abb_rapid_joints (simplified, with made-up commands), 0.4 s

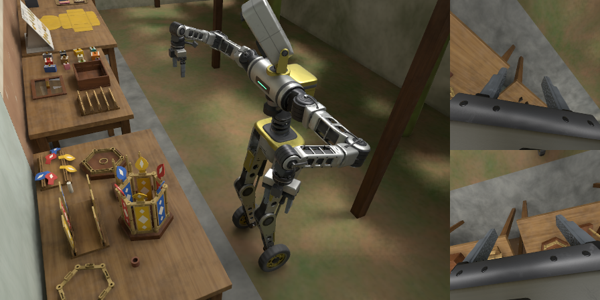R joints 55 84 -31 107 94 -114 22, 343 -437 396, 0 0 -100, 0 100 0, 110. L joints 88 93 -75 97 92 -103 38, 334 519 354, 0 0 -100, -56 83 0, 66. Torso joints 479. Base. Camera 873 1150 1233, -36 -69 -63, -90 42 5
T_ROB_R: MoveAbsJ [55.2,84.1,-30.7,107.2,94.3,-114.5,22.2], v10, fine, tool0;
T_ROB_R: g_MoveTo 110.0;
T_ROB_L: MoveAbsJ [88.4,93.1,-75.4,97.2,91.9,-102.9,38.4], v10, fine, tool0;
T_ROB_L: g_MoveTo 65.8;
Set_torso [479.1];
Set_base [0.0,0.0,0.0];

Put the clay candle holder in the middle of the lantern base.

T_ROB_R: MoveAbsJ [55.3,84.0,-30.7,107.2,94.2,-114.7,22.3], v300, fine, tool0;
T_ROB_L: MoveAbsJ [88.4,93.2,-75.4,97.3,91.9,-102.8,38.3], v400, fine, tool0;
Set_base [0.0,0.0,-12.3];
